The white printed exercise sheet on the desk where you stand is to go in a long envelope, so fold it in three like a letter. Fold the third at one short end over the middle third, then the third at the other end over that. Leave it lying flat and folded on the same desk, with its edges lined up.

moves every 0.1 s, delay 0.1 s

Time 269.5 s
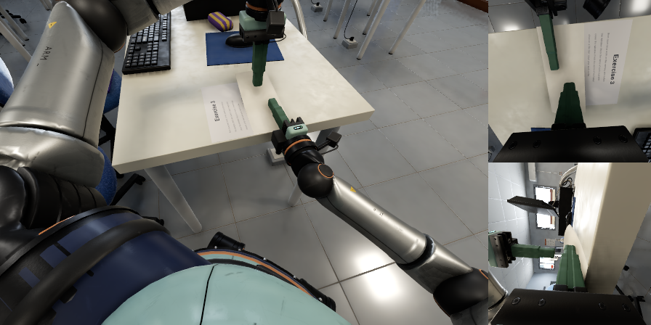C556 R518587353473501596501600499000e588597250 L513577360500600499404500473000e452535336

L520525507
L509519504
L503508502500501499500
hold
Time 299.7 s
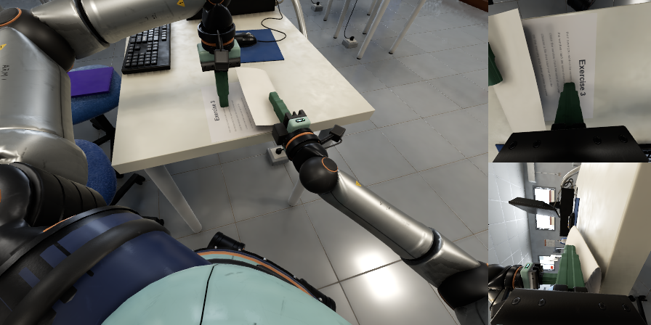C556 R518582353473502596500600498000e589594252 L486589353500600500404500474000e421542330

R501489501501500500500
R503478502502500500500
R518481506
R536492510
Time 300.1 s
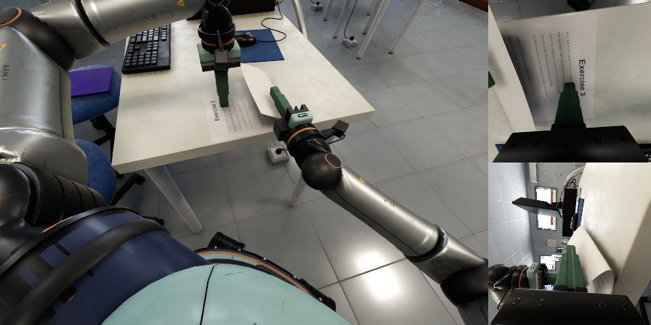C556 R519576354473500596500600500000e592590253 L486589353501600500404500474000e421542330

R542508509
R539520505
R532519488
R524511468
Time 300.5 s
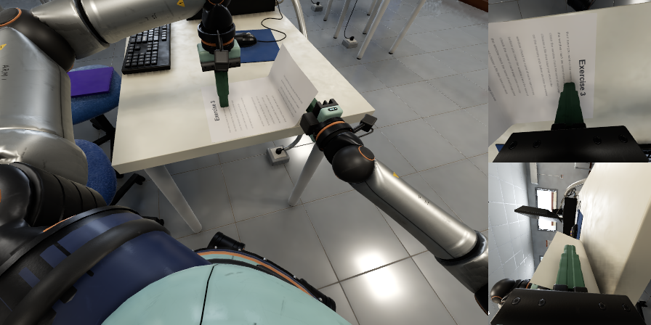C556 R537580356473500596500600500000e601590243 L486589353501600500404500474000e421542330

R518504457
R515500455501500499500
R510497463502500493500
R506495475504500484500
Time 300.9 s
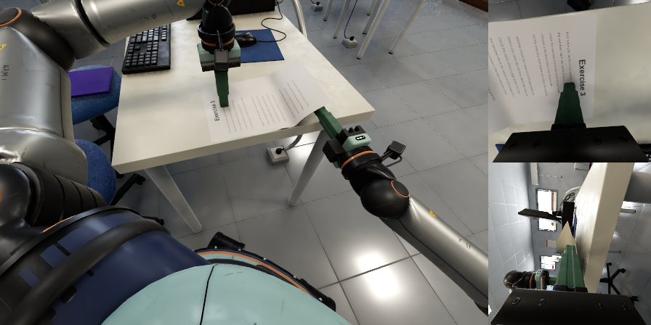C556 R545581338473500596502600500000e610590227 L486589353501600500404500474000e421542330

R502493487506500478500e514481495
R500492495507500476500e511480504
R499492499508499475500e509481506
R499493500507500474500
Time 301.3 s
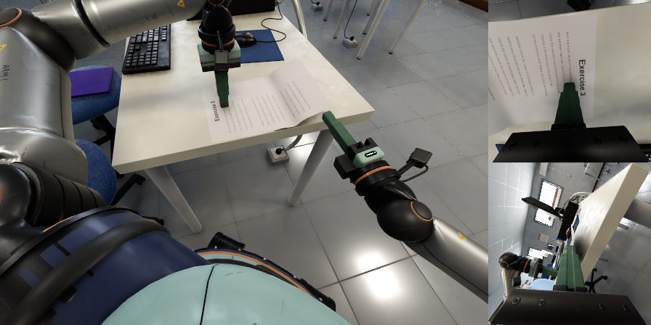C556 R545578332473500596534593509000e615582227 L486589353501600500404500474000e421542330

R499493499507500476500
R499494499506500479500
R500497500503500487500
hold
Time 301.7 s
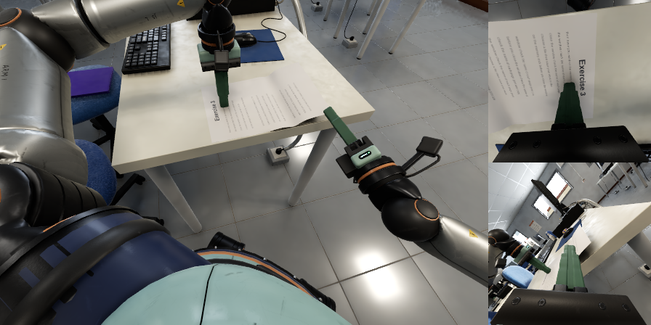C556 R545575332473500596563575518000e617576229 L486589353500600500404500474000e421542330

hold
hold
R500500501500500500540
hold
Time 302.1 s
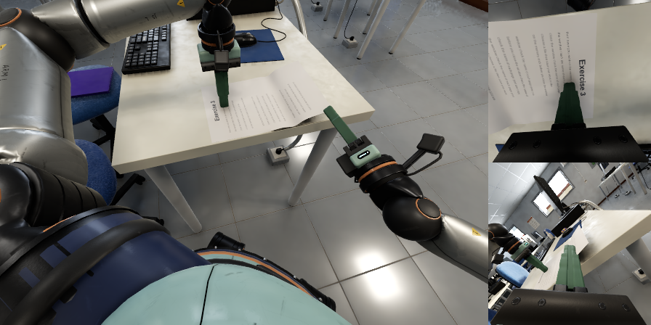C556 R545575332473501596565574518000e617576230 L486589353501600500404500474000e421542330

hold
hold
hold
hold
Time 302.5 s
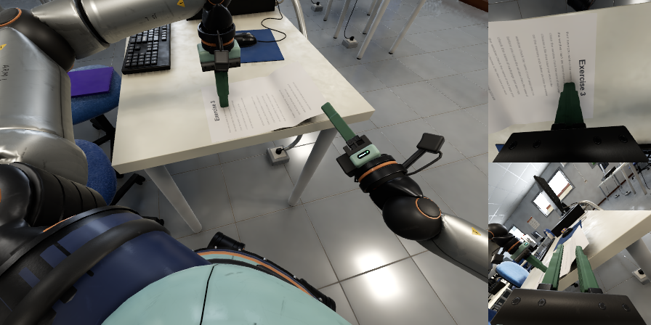C556 R545575332473500596565574518033e617576230 L486589353501600500404500474000e421542330

hold
hold
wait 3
R502504501498500508482
R504507502496500516500
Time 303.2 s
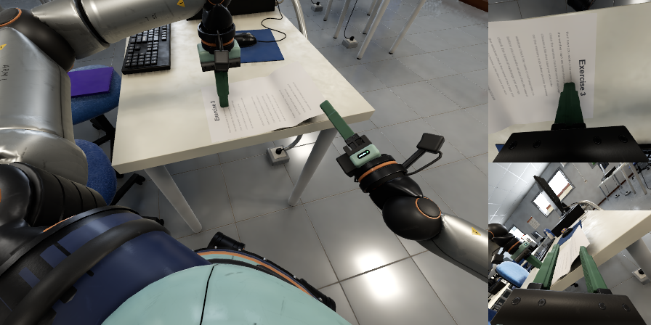C556 R545575332473500596564575518039e616577229 L486589353501600500404500474000e421542330

R506509502494500521500
R506509502493500523500
R506510503493500523500
R506510505494500523500
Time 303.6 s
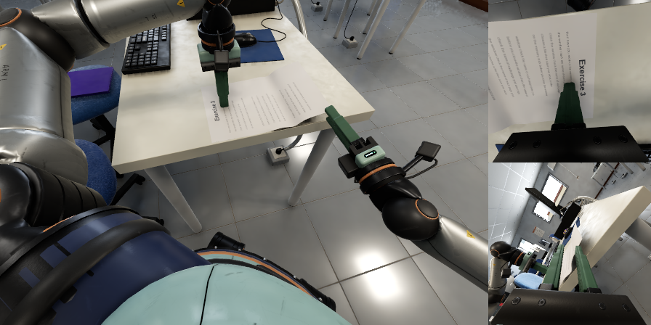C556 R548579333473501596536593510022e614584225 L486589353501600500404500474000e421542330

R503508509495500519500
R500507514496500514500
R498503516498500507500
R497501514
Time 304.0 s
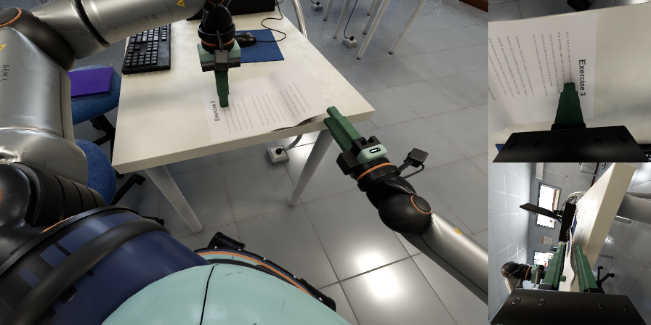C556 R549583338473500596511599503022e611589227 L486589353501600500404500474000e421542330

R498500508500500500500
hold
hold
R496497511501500496494
